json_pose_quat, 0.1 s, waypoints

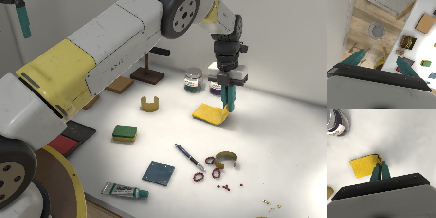R 756 -323 818, 0 -14 -99, -7 -99 14, 7. L 539 351 1023, 0 0 -100, 17 -99 0, 110. Camera -65 -533 1402, 71 39 -58, 48 -88 0
{"right": {"position": [0.756, -0.323, 0.818], "rotation": [0.073, 0.997, -0.035, 0.000], "gripper": 0.007}, "left": {"position": [0.539, 0.351, 1.023], "rotation": [0.001, 0.996, 0.084, -0.002], "gripper": 0.110}}

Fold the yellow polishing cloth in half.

{"right": {"position": [0.756, -0.312, 0.824], "rotation": [0.144, 0.989, -0.034, -0.003], "gripper": 0.005}, "left": {"position": [0.540, 0.350, 1.023], "rotation": [0.001, 0.997, 0.080, -0.002]}}
